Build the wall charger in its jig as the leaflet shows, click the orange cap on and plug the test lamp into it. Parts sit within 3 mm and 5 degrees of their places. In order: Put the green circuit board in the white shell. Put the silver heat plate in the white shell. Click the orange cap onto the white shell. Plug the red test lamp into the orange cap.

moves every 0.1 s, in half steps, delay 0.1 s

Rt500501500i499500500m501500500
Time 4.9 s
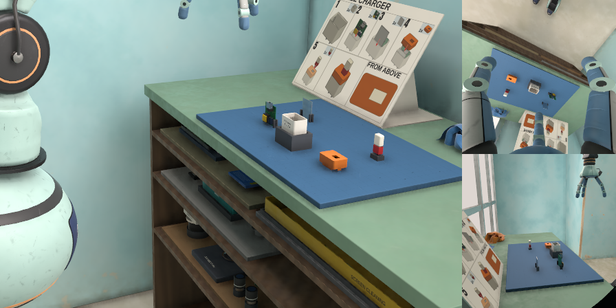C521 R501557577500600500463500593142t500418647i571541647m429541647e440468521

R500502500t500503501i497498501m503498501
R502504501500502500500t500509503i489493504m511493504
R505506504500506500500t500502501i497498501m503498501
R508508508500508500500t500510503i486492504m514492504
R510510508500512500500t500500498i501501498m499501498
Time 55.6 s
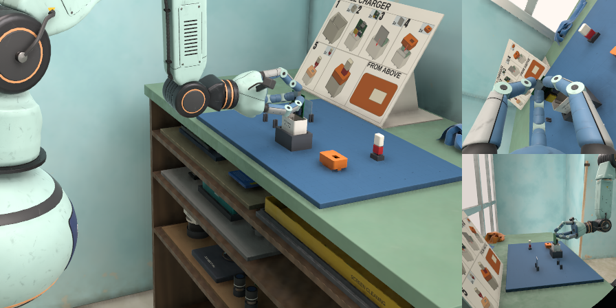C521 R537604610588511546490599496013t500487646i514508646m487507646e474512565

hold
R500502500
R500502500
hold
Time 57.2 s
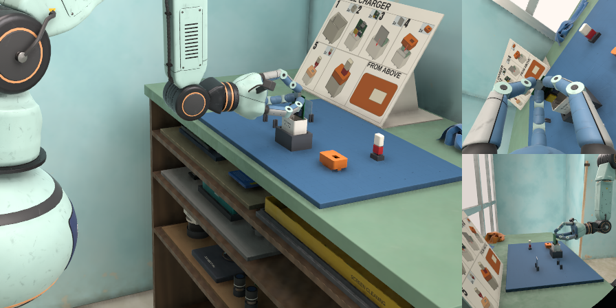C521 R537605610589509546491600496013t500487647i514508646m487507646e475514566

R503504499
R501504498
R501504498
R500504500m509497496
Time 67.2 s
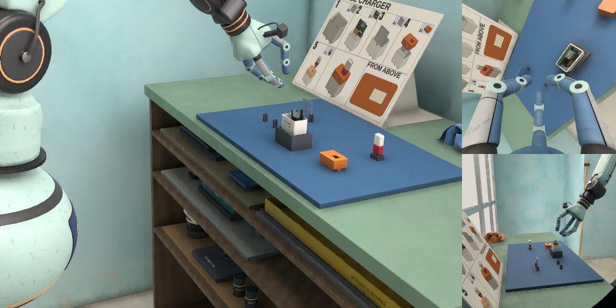C521 R528598626555579527429561466026t500479647i518510647m482511647e460490555

R491504522489500521500
R491504522492500520500
R489504521492500520500
R487506521490500520500
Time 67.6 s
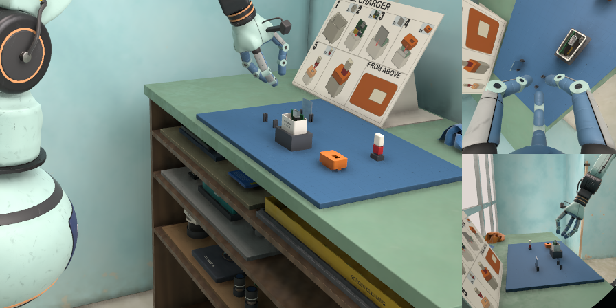C521 R526599631542588521420547462026t500479647i518510647m482511647e461494559

R489506521491500518500
R491506522491500518500
R492504520492500518500
R492506518493500517500
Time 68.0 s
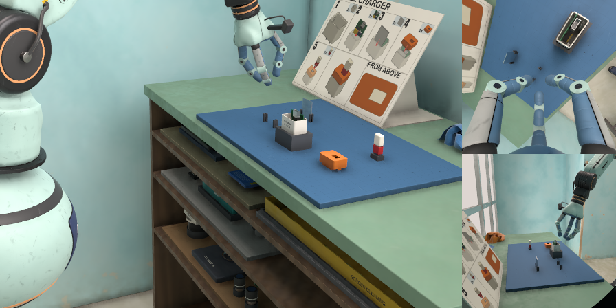C521 R523601635529595514415532459026t500479647i518510647m482511647e464500563

R493508517492500514500
R493506517492500514500
R496506516494500515500
R497508514494500515500
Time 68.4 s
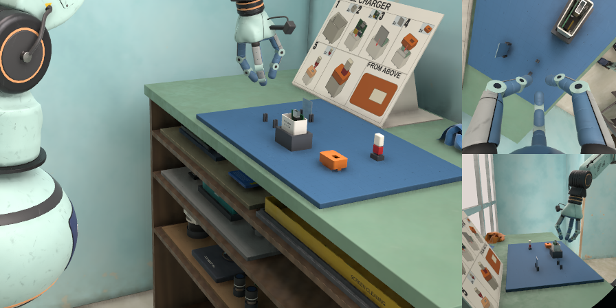C521 R521602639518598508412520457026t500479647i518510647m482511647e466507568

R495508511495500513500
R495506511495500511500
R498506510494500510500
R499506508494500508500
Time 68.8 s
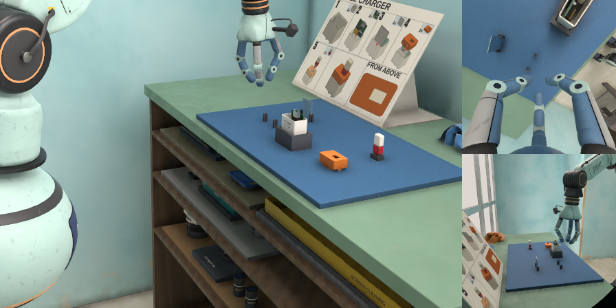C521 R520604641509600504410510457026t500479647i518510647m482511647e468515572

R499504508497500507500
R498504506497500507500
R498506504497500507500
R500504504498500506500
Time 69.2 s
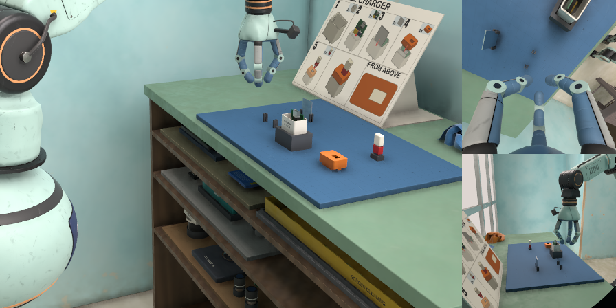C521 R519605643503600501410503456026t500479647i518510647m482511647e470520574

hold
R499500502
hold
R499502502
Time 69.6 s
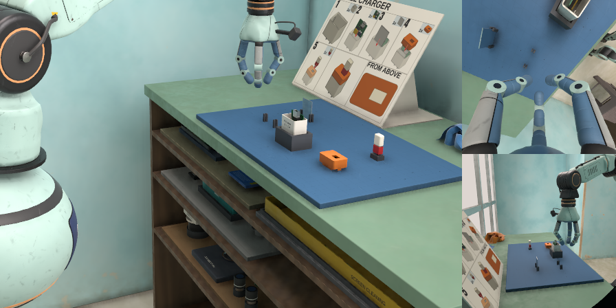C521 R519605643501600500410501456026t500479647i518510647m482511647e470522574

hold
R500500500
B501500500
B509501500
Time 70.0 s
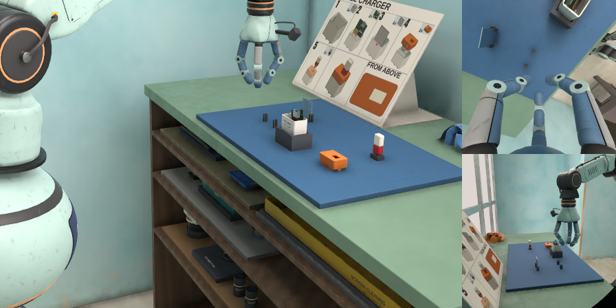C521 R519605644501600500410501456026t500479647i518510647m482511647e470522574

R500500500499500502500 B524503500
B539505500
B549506500
B552506500
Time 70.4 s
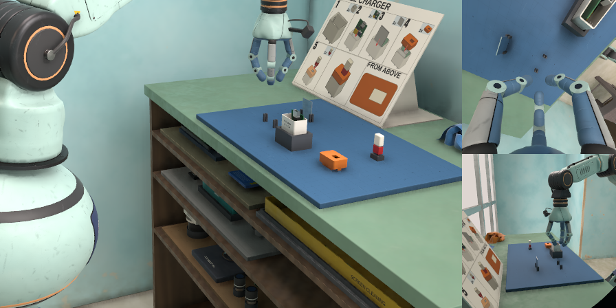C521 R533605651500600500410500456026t500479647i518510647m482511647e484522582

B547505500
B538504500
B523503500
hold
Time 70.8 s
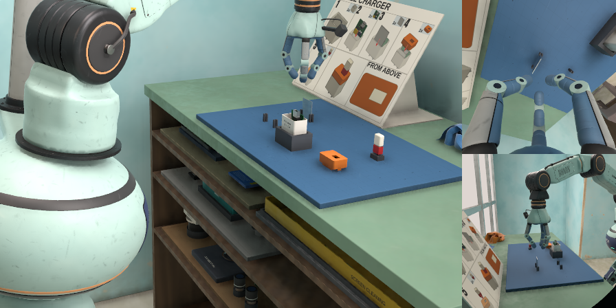C521 R549606659500600500410500456026t500479647i518510647m482511647e499522590

hold
hold
hold
R506504502
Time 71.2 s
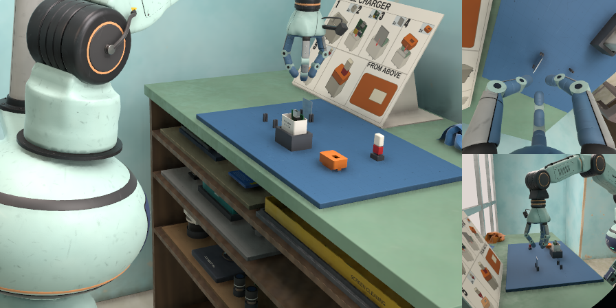C521 R547605658500600500410500456026t500479647i518510647m482511647e498522590

hold
hold
hold
R501504498
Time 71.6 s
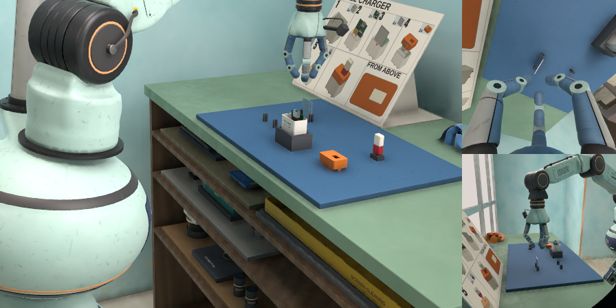C521 R547605659500600500410500456026t500479647i518510647m482511647e499522590

R503510499
R504512502
R504516502
R504518502
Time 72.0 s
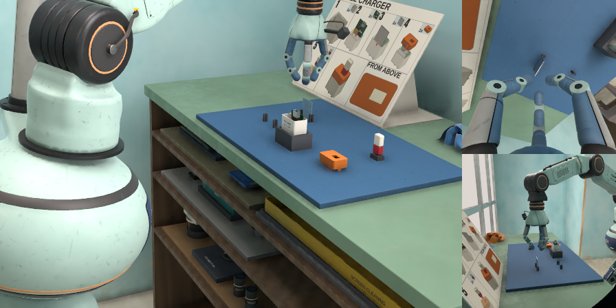C521 R548608659500600500410500456026t500479647i518510647m482511647e499524590

R504520500
R503520499
R502522501
R502524501
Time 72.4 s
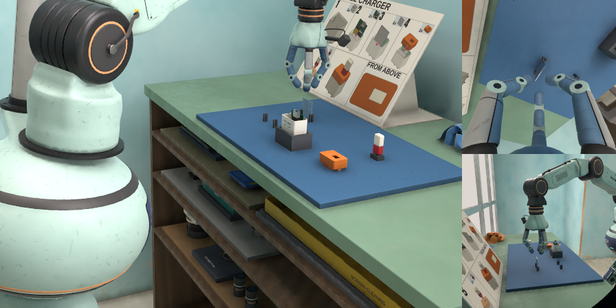C521 R549612659500600500410500456026t500479647i518510647m482511647e500527591

R502524501
R500522500
R500520500
R500520500
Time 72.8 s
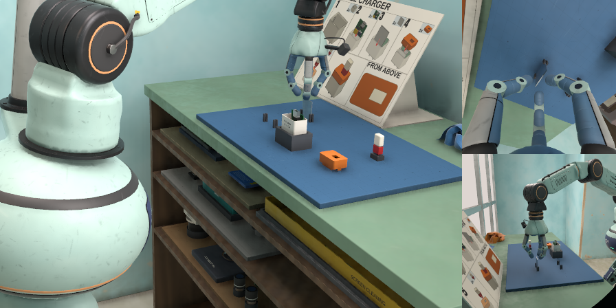C521 R549617659500600500410500456026t500479647i518510647m482511647e501529591

R500518500
R500516500
R500514500
R500510500
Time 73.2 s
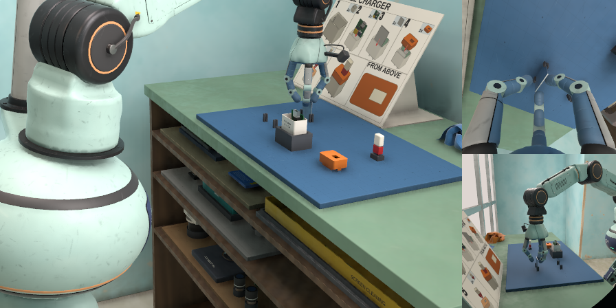C521 R549621659500600500410500456026t500479647i518510647m482511647e501531592

R500508500
hold
R500502500
hold
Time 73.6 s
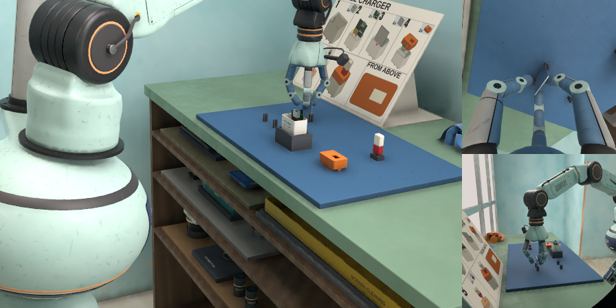C521 R549622659500600500410500456026t500479647i518510647m482511647e501532592

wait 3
Rt500502499i497498499m503498499
Rt500506498i493496497m508495497
R498498499t500501499i498499499m502499499
R496498498t500503499i496498498m504497498
Rt500502502i499500502m500500502
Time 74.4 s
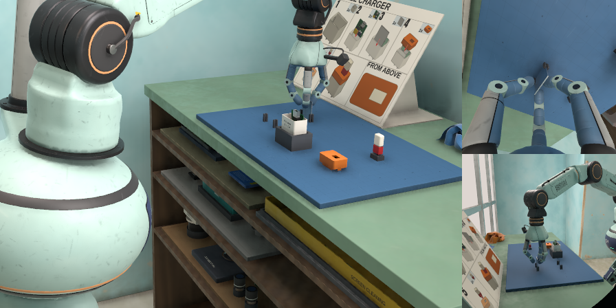C521 R549622659500600500410500456018t500482645i514508645m486508645e501531592

R498500499t500502501
Rt500502501
Rt500503499i496498498m504497498
Rt500504500i496497500m505497500
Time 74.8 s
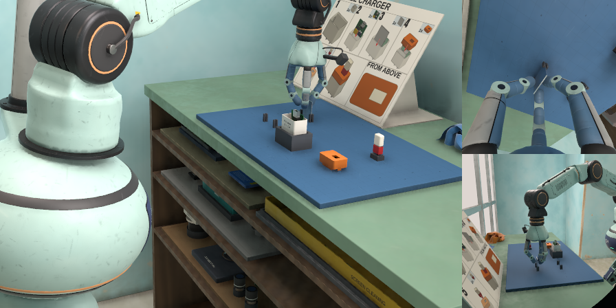C521 R548622659500600500410500456014t500485646i513508647m487508647e501530592

Rt500504500i496497500
Rt500504501m503498501
Rt500504500i496498500m505498500
Rt500505500i496498500m505497500
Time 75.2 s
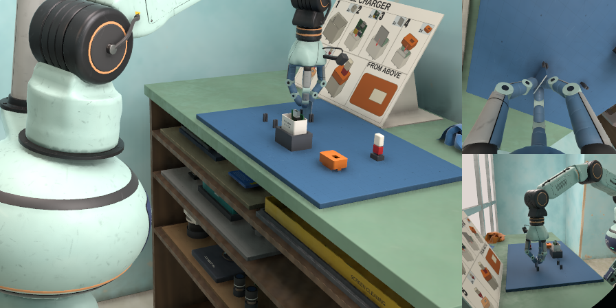C521 R548622659500600500410500456005t500489647i509505647m491505647e501530592

Rt500499500i495497500m501499500
Rt500502499i498498499m503498498
Rt500506497i494496496m507495495
Rt500510495i491494493m511493493
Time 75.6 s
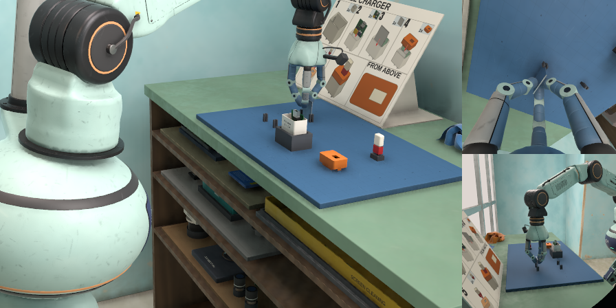C521 R548622658500600500410500456002t500490647i507504647m493504647e501530592

Rt500510495i490494493m512493493
Rt500510495
Ri490494493
Rm511493493
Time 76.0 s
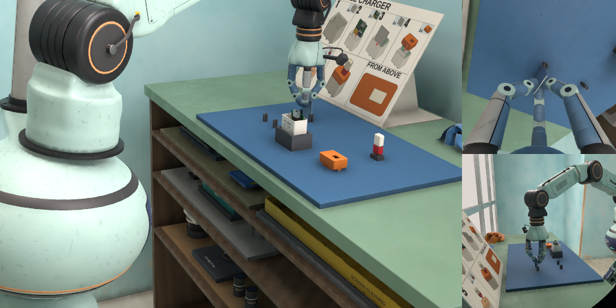C521 R548622659500600500410500456000t500491646i506504646m494504647e501531592

hold
hold
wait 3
R498498499
hold
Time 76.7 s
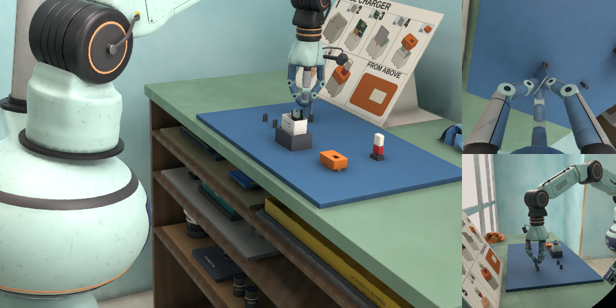C521 R548622658500600500410500456000t500491646i506504646m494504647e501530592

R500494500
R500492500
R501490498
R501490498
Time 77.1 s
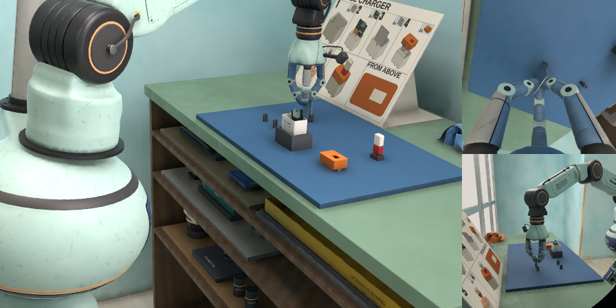C521 R548621658500600500410500456000t500491646i506504646m494504647e501529591

R500490500
R500492500
R500494500
hold
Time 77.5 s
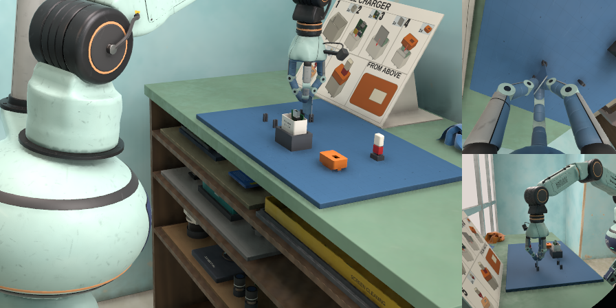C521 R548619658500600500410500456000t500491646i506504646m494504647e500528591

hold
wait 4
R500498500
R500496500
R500492500
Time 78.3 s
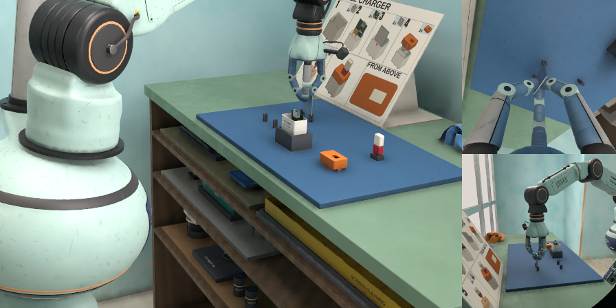C521 R548618658500600500410500456000t500491646i506504646m494504647e500528591

R500490500
R499488502
R499486502
R498482499
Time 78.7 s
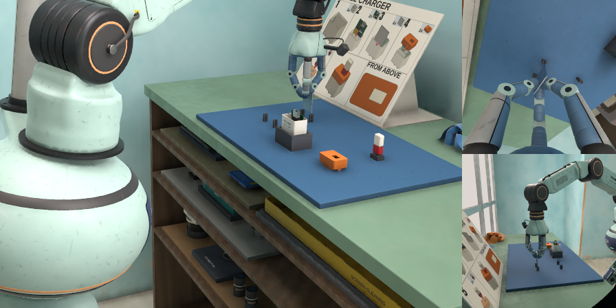C521 R548616658500600500410500456000t500491646i506504646m494504647e500527591

R499478497
R498478495
R496478494
R492476494
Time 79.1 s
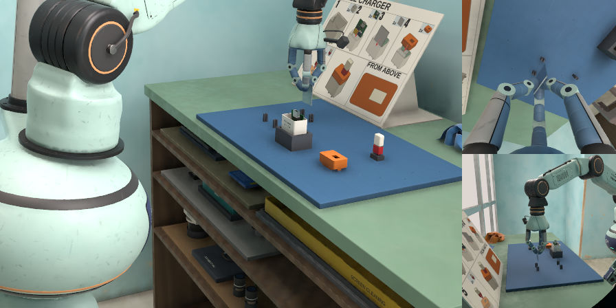C521 R548611657500600500410500456000t500491646i506504646m494504647e499523590

R490476492
R490478487
R489478485
R486478481
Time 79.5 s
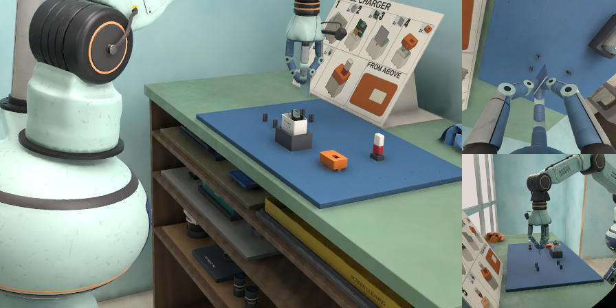C521 R546606655500600500410500456000t500491646i506504646m494504647e498517587

R486478477
R485478472
R483480467
R482484465
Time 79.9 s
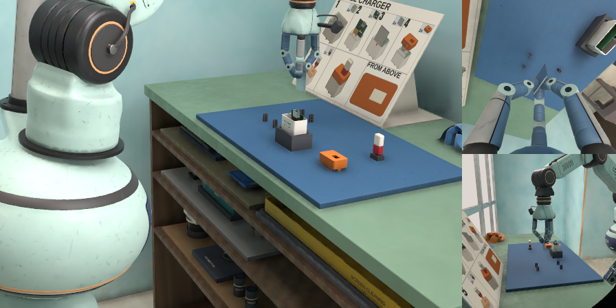C521 R542601649500600500410500456000t500491646i506504646m494504647e495507582

R481486462
R481488456
R483492452
R484494450
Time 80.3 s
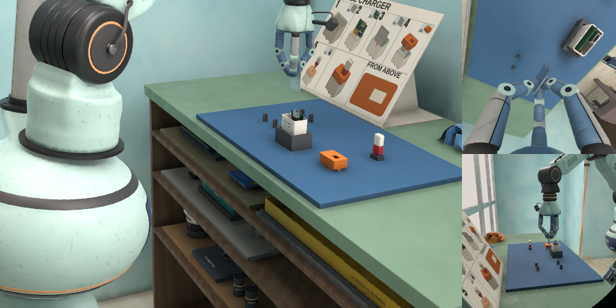C521 R538599639500600500410500456000t500491646i506504646m494504647e492498576

R483496452
R487498453
R489498454
R490500457
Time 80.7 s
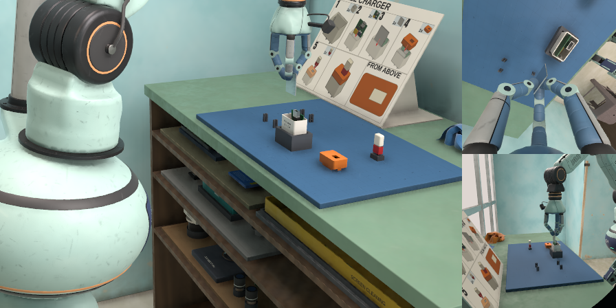C521 R535598629500600500410500456000t500491646i506504646m494504647e490491569

R491502459
R494504463
R497504466499500502500
R500506470
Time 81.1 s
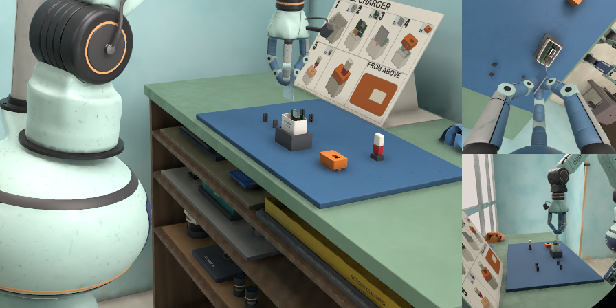C521 R533599620500600500410500456000t500491646i506504646m494504647e489487564

R501508472
R503508477
R503508482
R503508486
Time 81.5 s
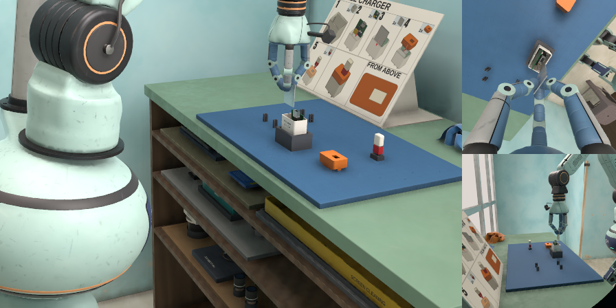C521 R534601615499600500410500456000t500491646i506504646m494504647e489486562

R502508490
R501508492
R503508493
R502508494
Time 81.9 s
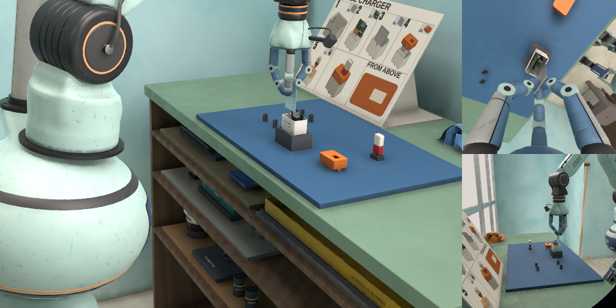C521 R534602613499600500410499457000t500491646i506504646m494504647e490486562

R501508498
R500506500
R500504500
R500502500
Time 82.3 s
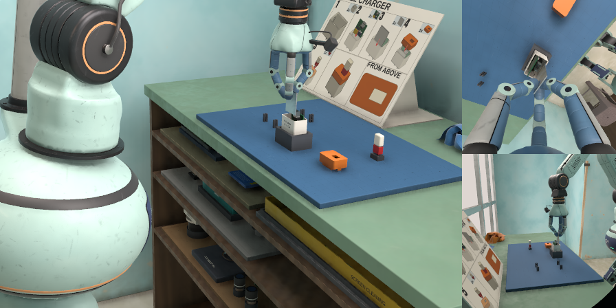C521 R534604613499600500410499456000t500491646i506504646m494504647e490486562

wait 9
R500502500
hold
R500504500
R500506500
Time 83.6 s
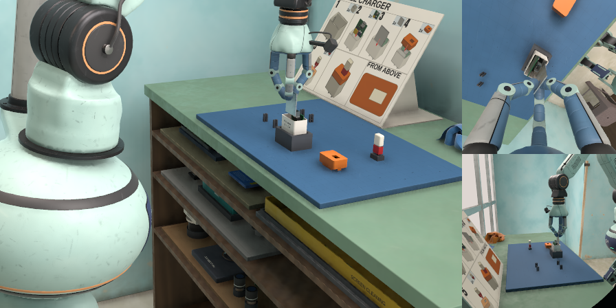C521 R534604613500600500410500456000t500491646i506504646m494504647e490487562

R501508498503500499500
R499510497
R498510499
R500508500
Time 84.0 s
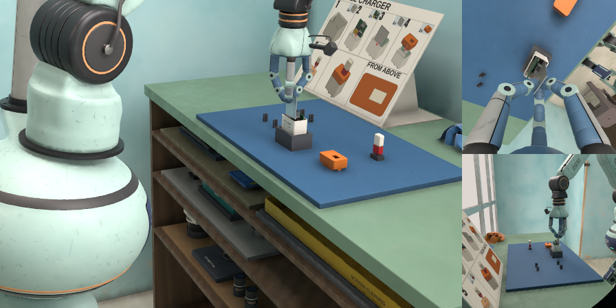C521 R534606613500600501410500456000t500491646i506504646m494504647e491487562

R502508501
hold
R500504500
R500502500
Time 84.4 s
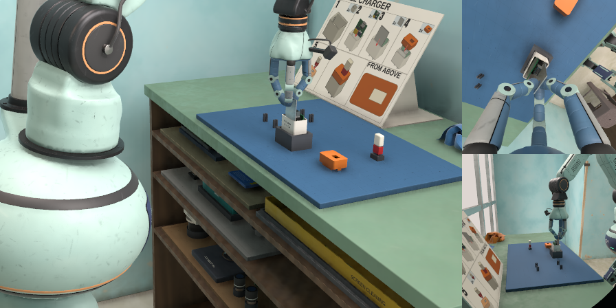C521 R534608613500600501410500456000t500491646i506504646m494504647e491488563

hold
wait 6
R499500502
hold
hold
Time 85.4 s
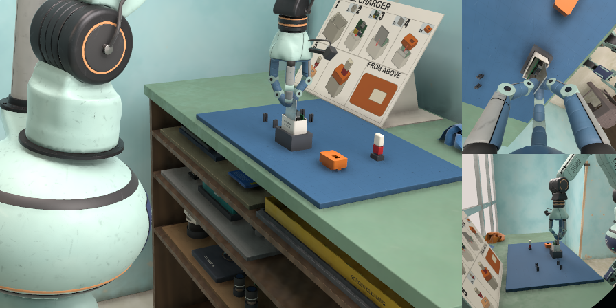C521 R534608613500600501410500456000t500491646i506504646m494504647e491488563

R502502501
hold
R500502500
R498504499
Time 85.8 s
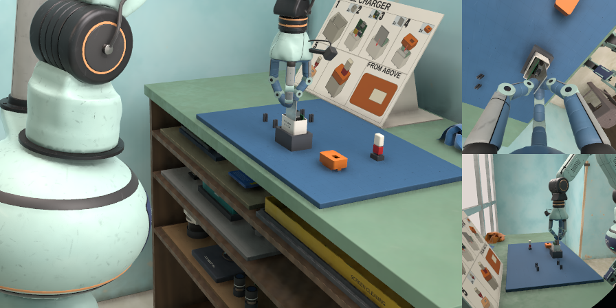C521 R535608613500600501410500456000t500491646i506504646m494504647e492488563

R500504500
R500504500
R500504500
hold
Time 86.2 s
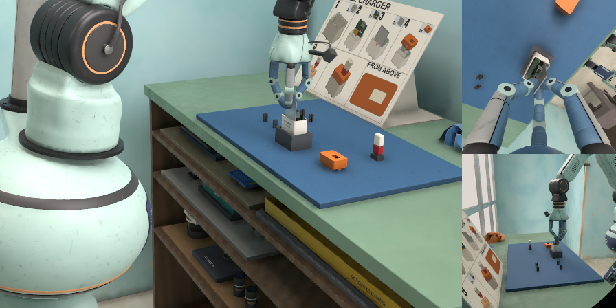C521 R534609613500600501410500456000t500491646i506504646m494504647e492488564

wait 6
R500502500
R500504500
R500504500
R500504500
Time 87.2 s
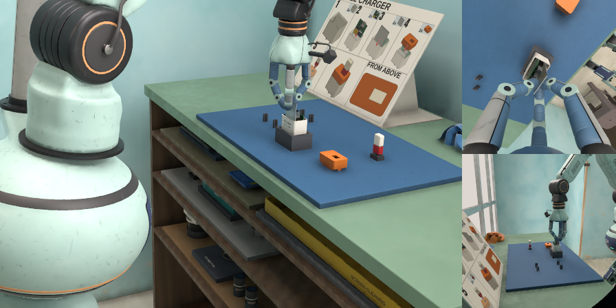C521 R534610613500600501410500456000t500491646i506504646m494504647e492489564

R500506500
R500506500
R500506500
hold
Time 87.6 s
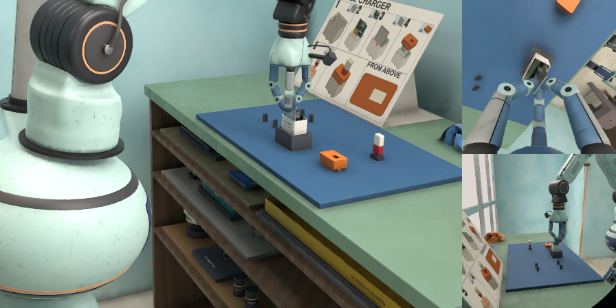C521 R534611613500600501410500456000t500491646i506504646m494504647e493489564

R500502500
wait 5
Rt500504498i495497497m506496497
Rt500501500i499500500m501500500
Rt500498500i502501500m498501500
Rt500496500i504502500m496502500
Rt500495499i504502499m496502499
